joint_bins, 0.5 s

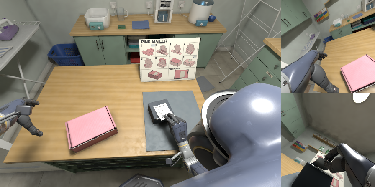R joints -11 -40 19 76 12 71 6, 299 -334 966, 94 -18 -29, 29 -6 96, 0, tips 15 41 124, 24 52 125, 6 53 125, -10 43 56, -22 41 51. L joints 58 70 -80 121 46 -76 56, 479 155 1167, 12 -15 -98, -99 6 -13, 96, tips 15 16 120, 21 -110 122, 4 -111 123, -12 -111 120, -28 -108 99. Torso joints 738. Base. Head -32 52. Camera 95 -40 1592, 52 -33 -79, -53 -85 0

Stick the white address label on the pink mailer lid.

130 123 128 140 129 121 128 0 128 128 128 128 128 128 128 128 128 128 128 128 128 128 128 128 128 128 128 128 128 128 255 128 128 128 128 128 128 128 128 128 128 128 128 128 128 128 128 128 128 128 128 128
